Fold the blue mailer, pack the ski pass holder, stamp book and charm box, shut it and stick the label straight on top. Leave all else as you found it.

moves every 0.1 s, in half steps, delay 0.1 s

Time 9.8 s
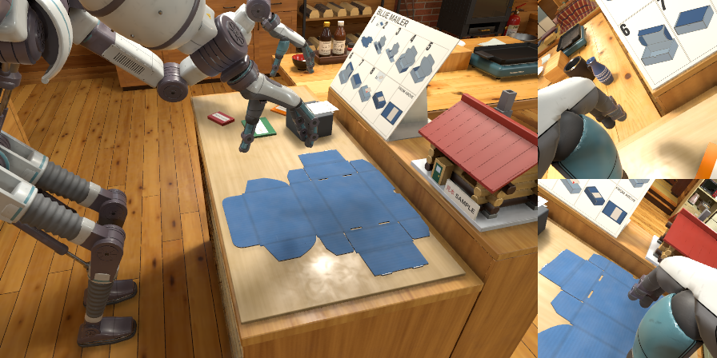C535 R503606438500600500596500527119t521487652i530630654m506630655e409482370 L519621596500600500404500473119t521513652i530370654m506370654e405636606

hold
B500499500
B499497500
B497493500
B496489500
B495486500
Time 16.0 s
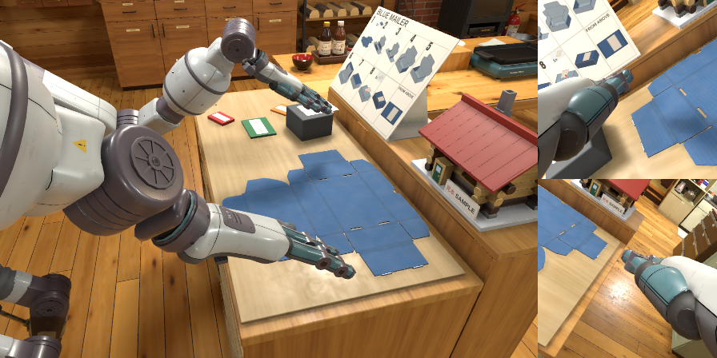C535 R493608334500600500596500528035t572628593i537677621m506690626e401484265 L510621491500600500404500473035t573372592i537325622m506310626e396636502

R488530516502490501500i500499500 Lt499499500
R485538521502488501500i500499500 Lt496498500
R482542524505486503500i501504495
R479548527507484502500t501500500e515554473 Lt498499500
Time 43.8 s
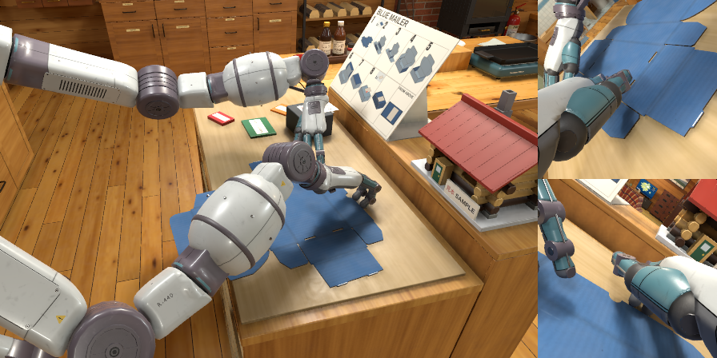C535 R543653434520598508591478535000t583618598i533601630m507605637e439634332 L530648491511599500501500600035t572372591i538323620m506310625e421605503

R467502487e487508477
R476502490e489506484
R488502493m501499500
hold
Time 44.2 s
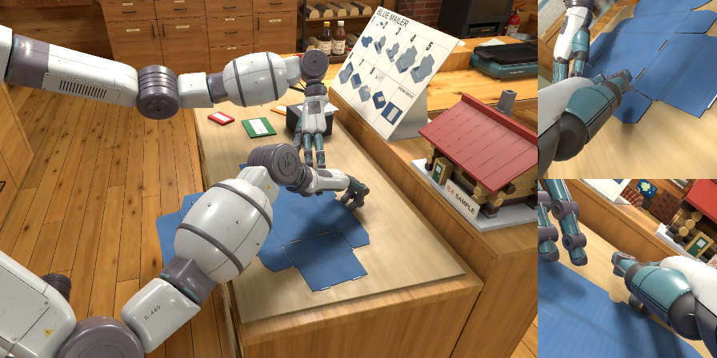C535 R536653431520598507591478535000t583618598i533601630m507605638e437636327 L530648491511599500501500600035t572372591i538323620m506310625e421605503

hold
Rm500499500
R500500500
R501480498
R503460491
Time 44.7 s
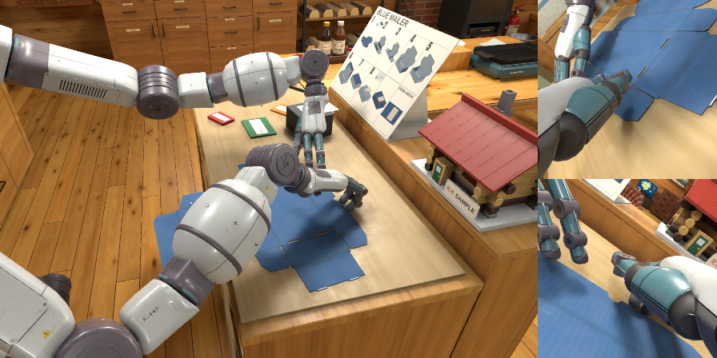C535 R536653431520598507591479535000t583618598i533601630m507604637e436636326 L530648491511599500501500600035t572372591i538323620m506310625e421605503

R497448470503492497500m499501500
R482452447504482493500
R463464425505476490500
R446476418506474492500e456482375
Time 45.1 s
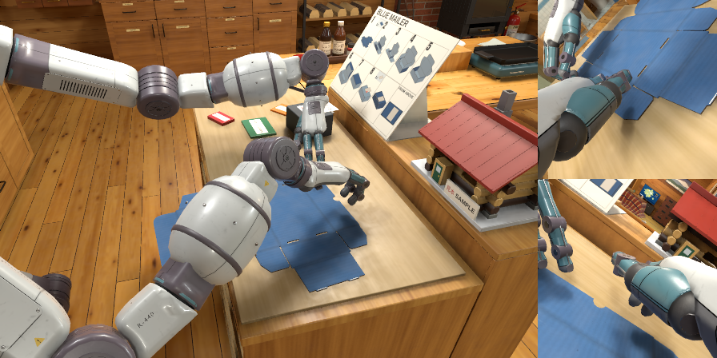C535 R534643423523597511587475542000t583618598i533601630m507605637e435633313 L530649491511599500501500600035t572372591i538323620m506310625e421605503

R441484413507476494500e448474369 L496500501
R440486411507478494500 L493502504500498500500
R434492413505480494500 L489506505
R427496417505480494500 L487506506500496500500
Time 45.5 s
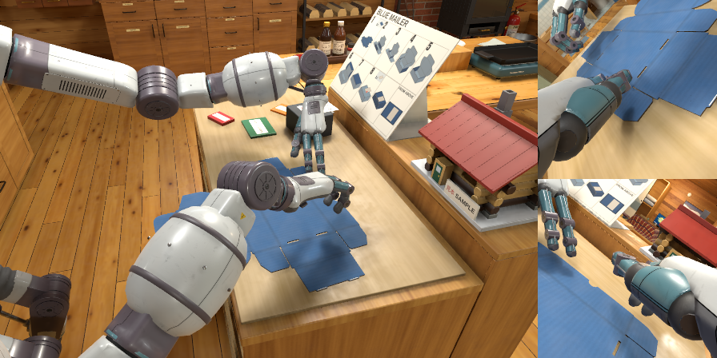C535 R523640408526595517579469553000t583618598i533601630m506605637e426629293 L530649491511599500501500600035t572372591i538323620m506310625e420606504

R420498422505478494500 L489504505500496500500
R414500423507478494500 L487506506500496500500
R414504423507480496500 L489510503500496500500
R417508425507484496500 L489512505500494500500
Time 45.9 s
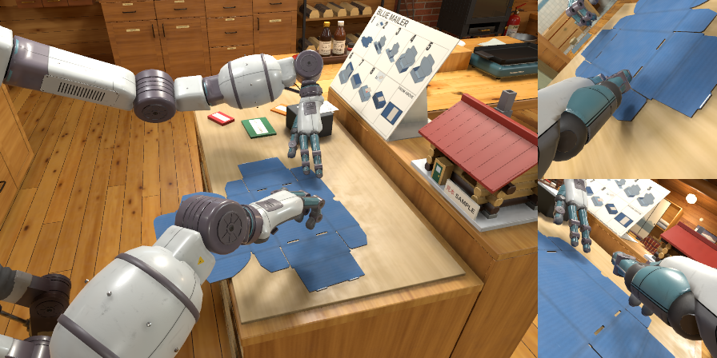C535 R507639392528593524568463563000t583618598i533601630m506605637e411618269 L527650492511599500498500600035t572372591i538323620m506310625e417609506

R419512426508486498500 L493512504
R423518431508486498500e438376410 L495516504500496500500
R430522442506488498500e457366427 L500512500
R437522450505490496500e473372445 L502512499
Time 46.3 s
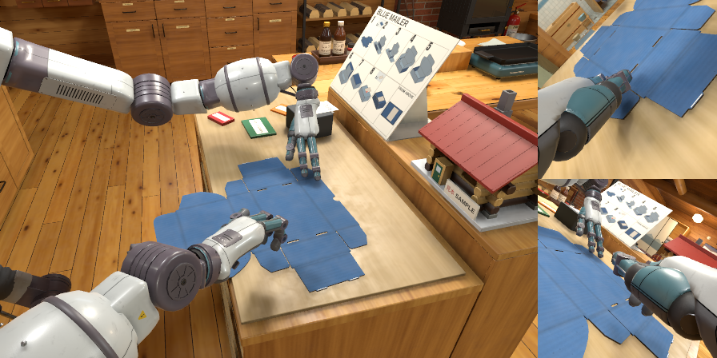C535 R489641375529590533559456568000t583618598i533601630m506605637e393591244 L525653493511599501494500600035t572372591i538323620m506310625e414612506

R444522458504490499500e482392461 L502510499
R453520470504492499500e487424477
R467512481502494499500e488452487 L500502500
R472512483502494499500 L500506500m501501501
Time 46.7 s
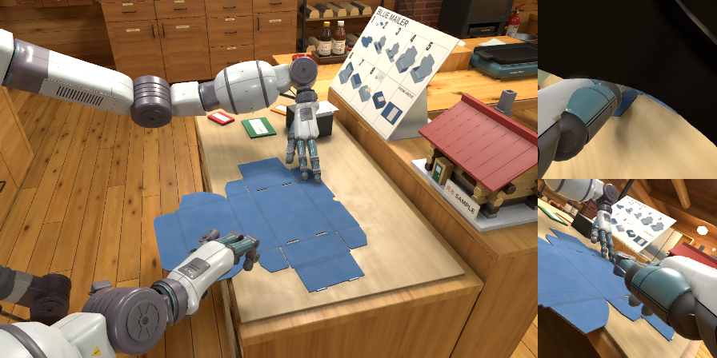C535 R480645369529588537554453570000t583618598i533601630m506605637e390576239 L525654493511599500494500600036t572372591i538323620m506309625e414613506

R474512483 L500506500
R472512483500496500500 L500508500
R475510485502496499500 Lm501502503
R474512483502496499500 L500508500
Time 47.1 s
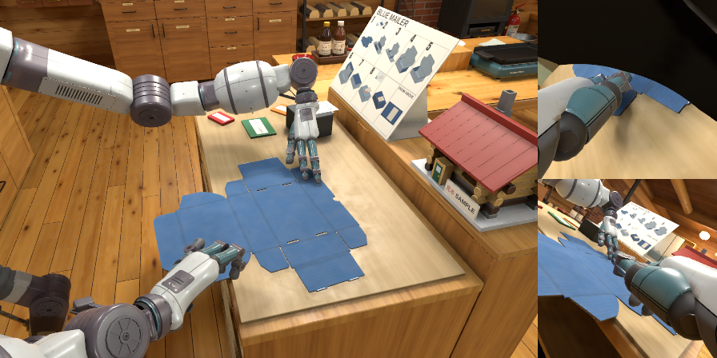C535 R474647365528588539551452571000t583618598i533601630m506605637e386572237 L526655493511599500494501600036t572372591i538323620m506309624e414613506

R470516482502496499500 L499508498i499500500m501503503
R464516484502494499500 L499508498m501502502
R462518484504494499500 L499510498
R462520484503496497500 L500510500m501503504
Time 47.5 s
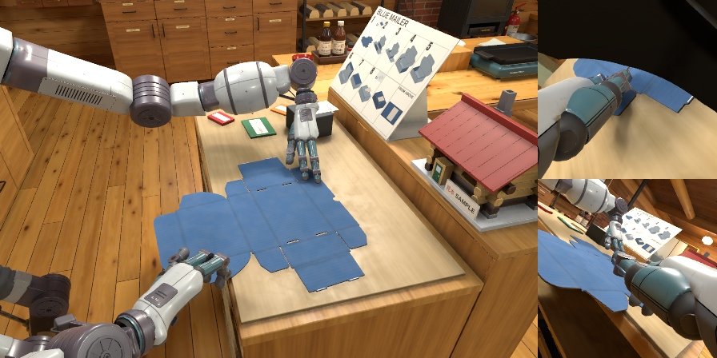C535 R466650362528587542548450572000t583618598i533601630m506605637e379570235 L526655493512599499494502600036t572372591i537323619m506309624e414613506

R456526484503498497500 L500510500m501504504
R441540484 Lm501505505
R429558486504502499500e412556499 L499508498m501505505
R427572486504504499500e398572508 Li500501501m501505506
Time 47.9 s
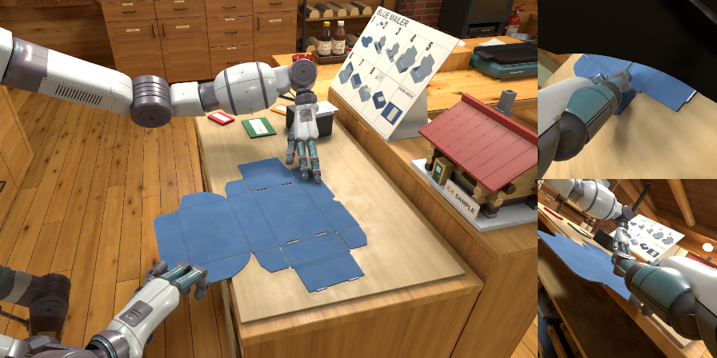C535 R457655359529585544546448572000t583618598i533601630m506605637e370574234 L526656493512599498494503600036t572372591i537322619m506309624e414613506

R428578490504506499500e400572515
R429578500503504497500
R436576517504508499500 Lm501505505
R451558546504516499500 Lm501505506
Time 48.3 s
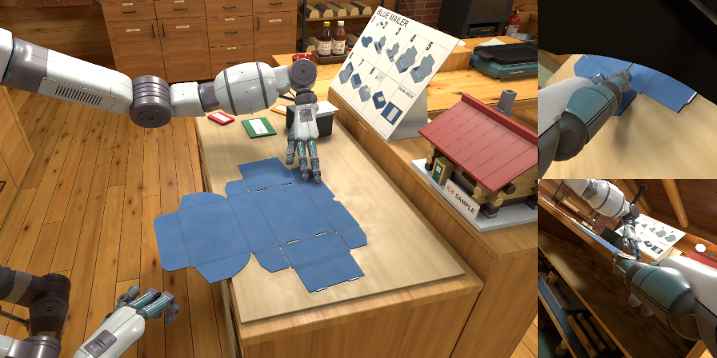C535 R442671357532583545547444568000t583618598i533601630m506605637e349589237 L526655492512599498494503600036t572372591i537323619m506310625e414613506

R469538576504522499500
R488524598501522498500 Lm501505507
R501514606502520499500 Li501500501
R509506608502516499500
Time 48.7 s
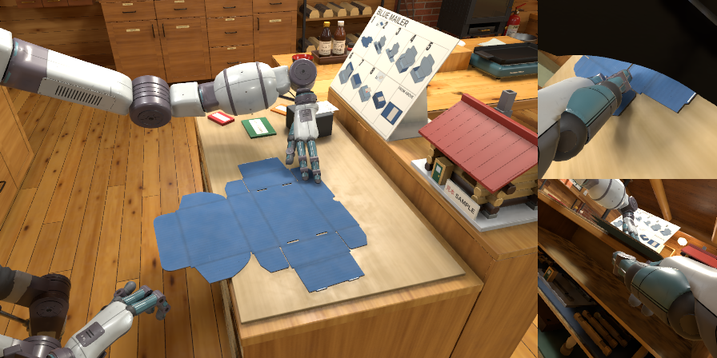C535 R435681374541581541556442559000t583618598i533601630m506605637e325622258 L525655493512599498494503600036t572372591i537323619m506310625e414613506

R515504606502514499500 L500510500507500502500m501507508
R521500604500514500500 Li500501500m501509509
R523498598500512500500 Li500500499
R520496575502508499500 Li500499498m501507507
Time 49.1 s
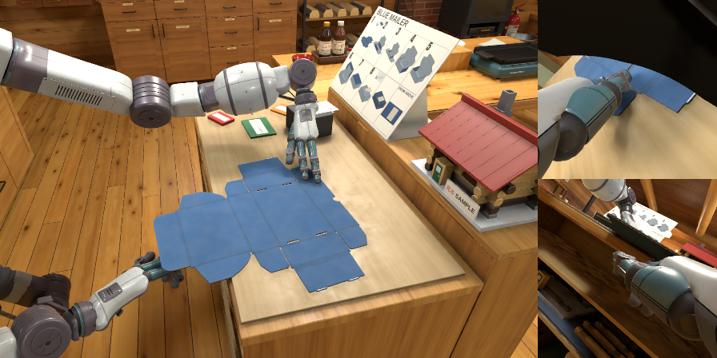C535 R438681396545581537562442552000t583618598i533601630m506605637e320644282 L525655492512599498494503600035t572372591i538323620m506311626e414613506

R515498550502506499500 Li500500499m501505504
R509500522
hold
Lm501507507
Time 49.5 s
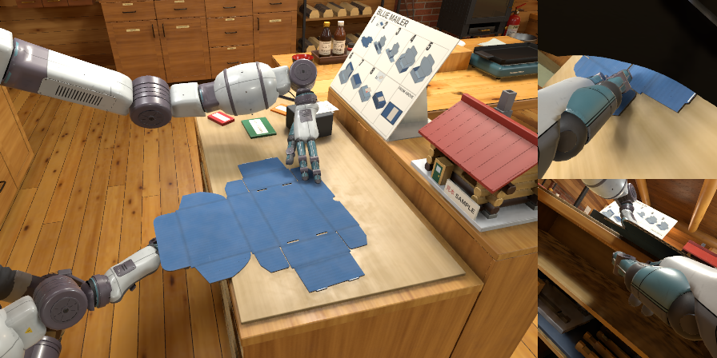C535 R441681405547581536564441550000t583618598i533601630m506605637e319650291 L526656492512599498494503600035t572372591i538323619m506310624e414613506

Li500499500m502505506
hold
Li500500501
Rt500501499i500505503m500502501 Lm501507508
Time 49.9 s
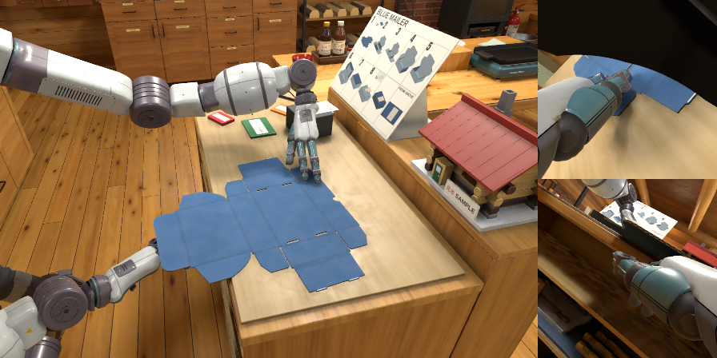C535 R441681405547581536564441550000t583618598i533601630m506605637e319649290 L526656493512599498494503600036t572372591i538322618m506310624e414613506

Rt498504498i501526509m500517508
Rt496505496i503555503m500544511 Lm501508509
Rt493507495i503561493m500566498
Rt490507496i503545484m500560484
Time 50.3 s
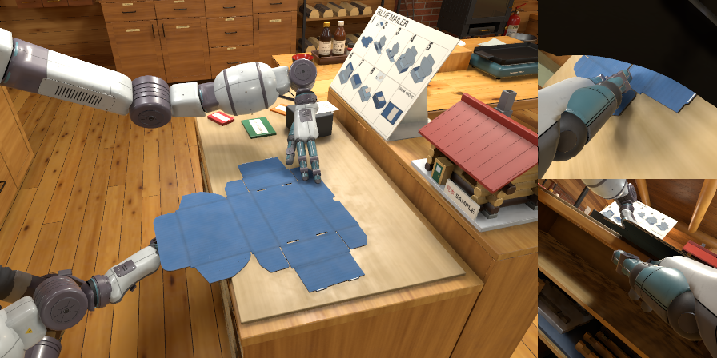C535 R441681405547581536564441550000t582621597i534628640m506624647e319649290 L525655492512599498494503600036t572372591i538322619m506310625e414613506

Rt495505497i501521486m500539479
Rt497503498i501509491m500517486
Ri501506494m500508493
Rt500499500
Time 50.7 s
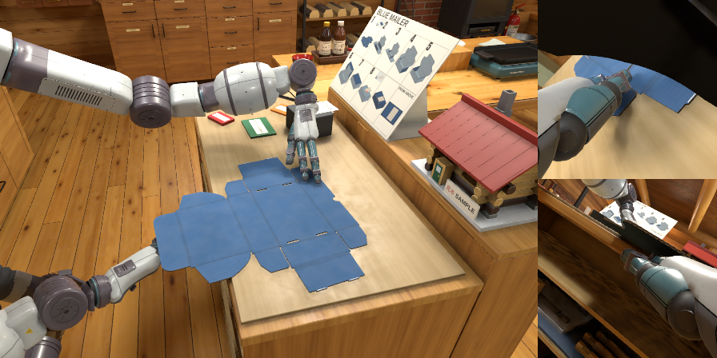C535 R441681405547581536564441550033t574627592i537674623m506686629e319649290 L526655492512599498494503600036t572372591i538322619m506310625e414613506

R501494502t501500500 Lm501507509
R501484502t498501500
R502472501
R504462501 Lm501511512
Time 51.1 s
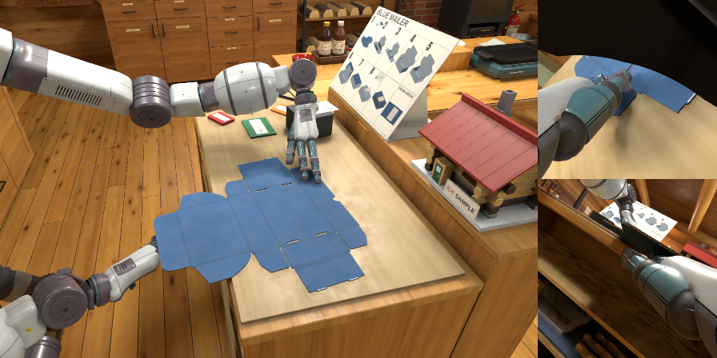C535 R441679405547581536564441550036t575627592i538678619m506690626e320649290 L525655493512599498494503600036t572372591i538322619m506310626e414613506

R508458500502498499500t501500500m500501498 Lm501507507
R514458498 Lm501512512
R519460501501496498500t499500500 Lm501506505
R520462504501496498500t496501500m500500499 L501514502m501505503
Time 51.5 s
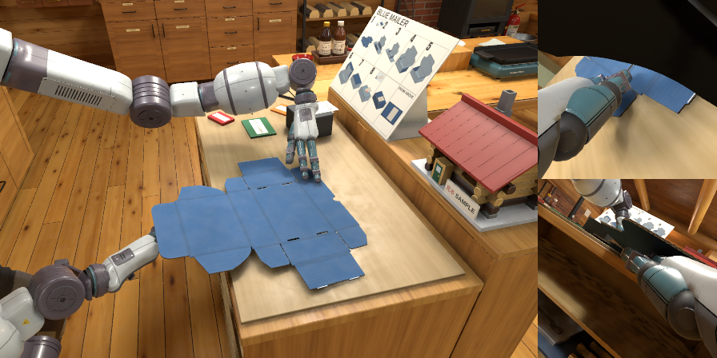C535 R442671405547580537563440550036t575627591i538678619m506690626e324649287 L526655492512599497494504600034t572372591i538322619m506313629e414613506

R525464505501494498500m500499500 Lm502503502
R528466504502494499500t494503500 Lm502504502
R531468505502494499500t497502500m500499502
R531470507502494499500t497501500m500499502 Li499500500m501507506
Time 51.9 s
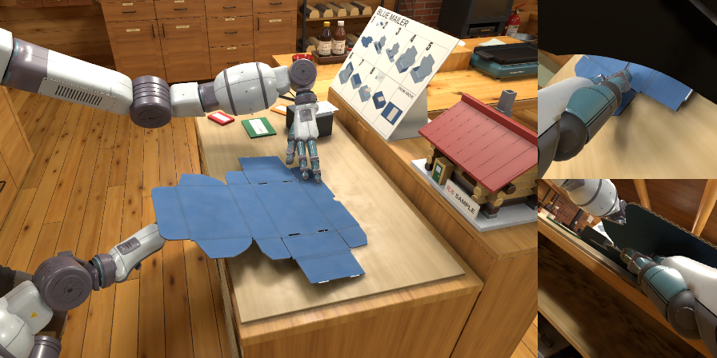C535 R447663406546579539560439552035t573628591i538678619m506688626e334649283 L526655492512599497494504600036t572372591i538322619m506310625e414613506

R532472509500494500500t501499500 Lm501505505
R534476509m500502498
R536478510498496501500 Li500501501m502503504
R536478510498494501500t497501500m500503496 Lm502504505
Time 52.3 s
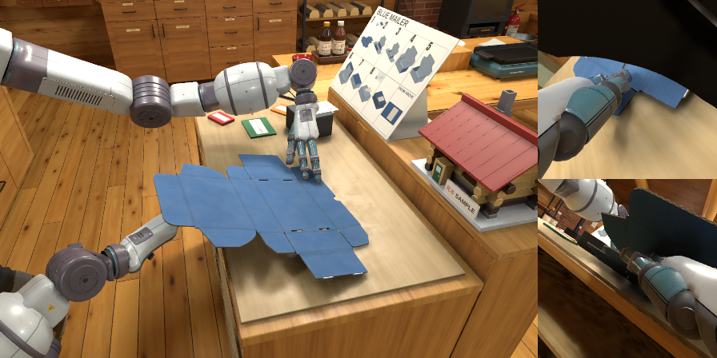C535 R453657407545579541558439554035t575627591i538678619m506687629e346648280 L526655492512599498494503600036t572372591i537321617m506310624e414613506

R539478511499494502500t498501500m500503497 Li501502502
R541478511499494502500t500501500m500503497e580488487 Li501504504m502505507
R543478510497494503500t499501500e583484485 Li501505505m503506507
R542478508495494506500t501500500m499502497 Lm503508509
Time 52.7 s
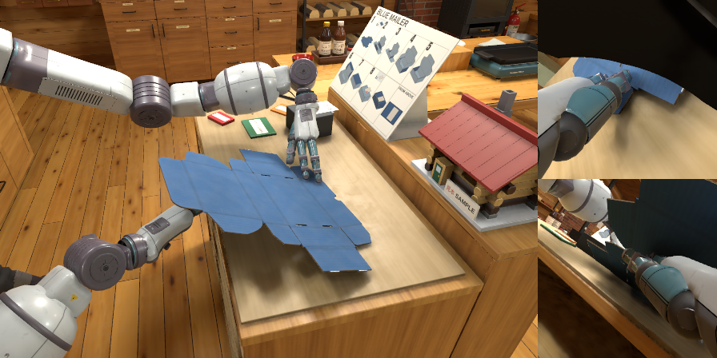C535 R461653410543580542557440557035t572628592i538678619m507690626e361647278 L526655493512599497493503600037t572372591i537320616m506310624e414613506

R538480507497496505500t499500500m499503497 Li501504504
R529490506495498506500t501500500m498499501 Li501504505
R516498506 Li501504505m503506507
R509502503t500500501m498495507 Li501504505
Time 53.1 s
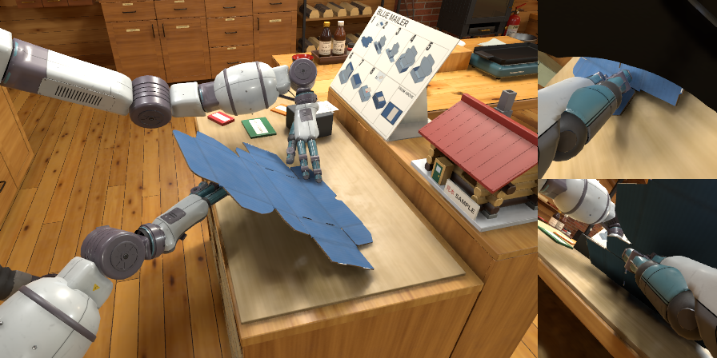C535 R468648411541581542555442559038t572628592i538678619m507695619e374644277 L526655492512599497493504600035t572372591i537323618m506311626e414613506

Rt499500500m498494507 Li501503504
Rm499496505 Lm503506506
Rt497501500
R505502503t497501500m499495505 Li500500501
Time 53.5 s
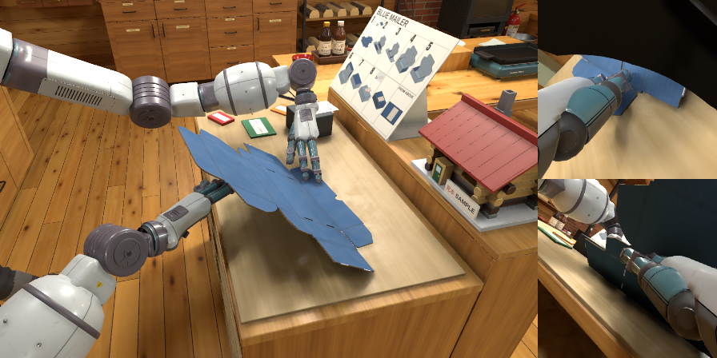C535 R469648411541581542555442560038t575627592i538678619m506693622e375644277 L526655492512599498493503600034t572372591i538325622m506311627e414613506

R507492502t499500500m499495506 Lm503505505
R511482501496498507500t502499500m499494507
R515474500t501500500m499495506 Li500501500m504505506
R519470501494498508500 Li500505505m504505506
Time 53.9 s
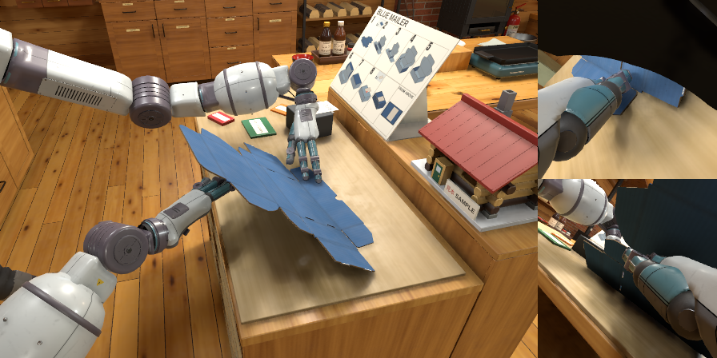C535 R469645411540582542555442560036t573628592i538678619m506690625e377643276 L526655492512599498493503600035t572372591i538324621m506311626e414613506

R522470504493498506500 Li500500499m504505506
R525472507493498506500 Li500499497
R526474509494498508500t500500499m498500500 Li500498496m504504504
R528474510492498509500t501500500m498500499 Li500498496m504504504
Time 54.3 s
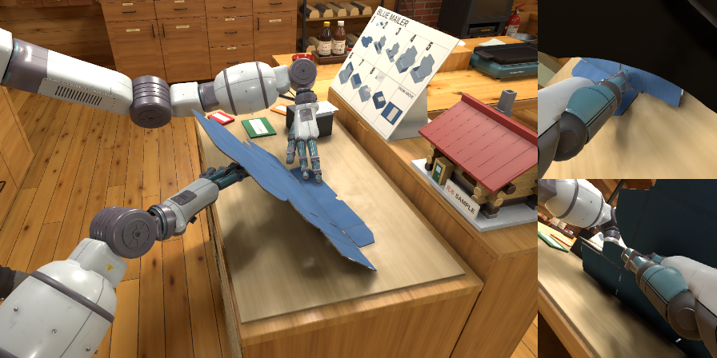C535 R473639411538584540556445562034t573628592i538678619m507687629e387640276 L526655492512599497493503600034t572372591i538325623m506311627e414613506

R528474508492498509500t499500500 Li500498496m504504504
R528476508492498509500m499499500 Li500498495
R528478508494498508500m499498502 Lm504504504
R530476508494498508500m499499501 Li500499495
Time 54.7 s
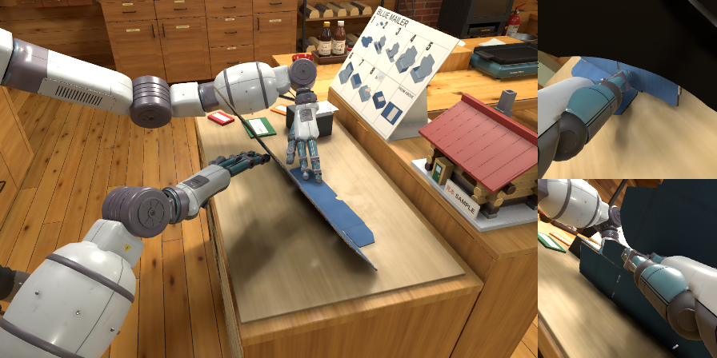C535 R478633413534586537557450565035t573628592i538678619m506689626e398636278 L526655492512599498493503600035t572372591i538323621m506311626e414613506

R531476507492498509500m500499502 Li500499498
R527482507 Li500499501
R520488504495498506500
R511496503 Li500501503m504505506
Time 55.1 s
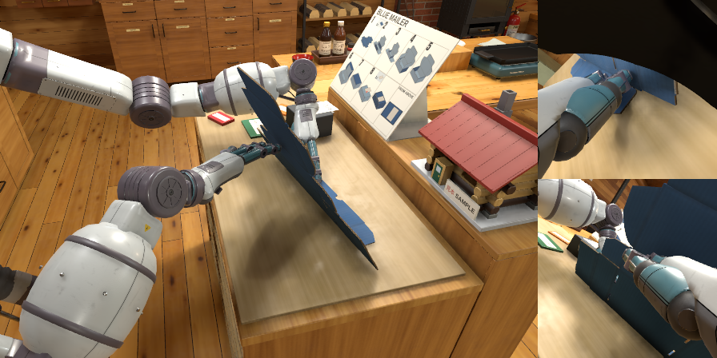C535 R484627414531589535557454568035t572628592i538678619m506690626e408633280 L526655493512599498493503600036t572372591i538322617m506310625e414613506

R506498500497500503500
Li500501501
hold
Rm499499501 Lm504506506
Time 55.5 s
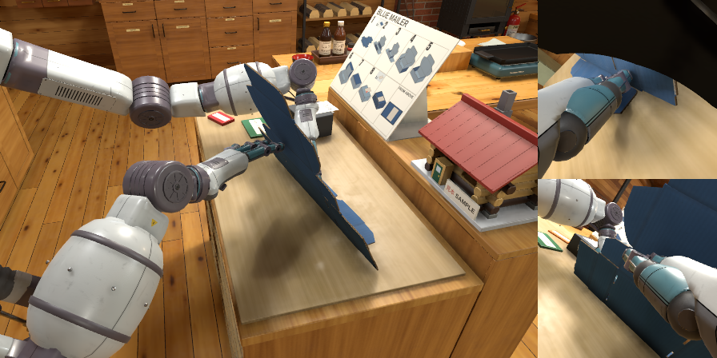C535 R485626414529589534557455569035t572628592i538678619m506689626e410632281 L526655493512599498493503600036t572372591i538322619m506310625e414613506

R494506500 L501502502
R484512496501502502500 L501492504
R473520493502502499500m499499501 L502478508m504505506
R466528489503502497500 L503462510
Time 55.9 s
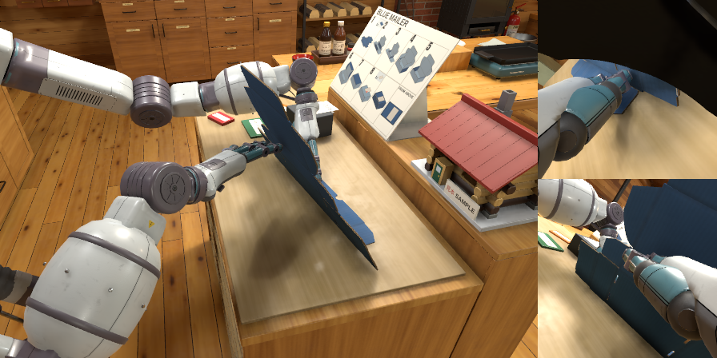C535 R483627414529589534558455568035t572628592i538678619m506689626e408632280 L526654493512599499493502600035t572372591i538323619m508312627e414613506

R462534491503504497500 L500452508504496501500m501502503
R464534492503504497500 L495452506502490501500m498499499
R469536493505502496500m500501499 L487456506500488500500m497496495
R470536490505502496500m501502499 L481458508500486500500m497496495
